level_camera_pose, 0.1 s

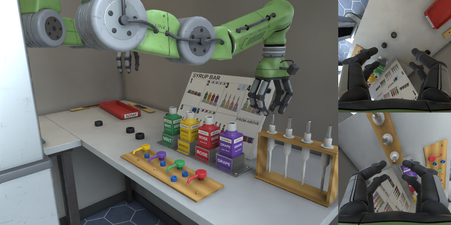R 288 207 761, 0 100 0, -94 0 -33, 34, tips 18 -25 146, 18 25 147, -18 25 146, -18 -25 146. L -181 124 1198, 0 100 0, 25 0 97, 74, tips 18 45 146, 18 -45 146, -18 -45 146, -18 44 147. Base. Camera 1220, -1 27 96, 100 3 0
R572552440500600500406500467034t500500500i500500500m500500500r500500500 L455531550500600500525500597074t500500500i500500500m500500500r500500500 B500500500

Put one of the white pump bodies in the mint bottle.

R572560440500600500406500465034m500501500
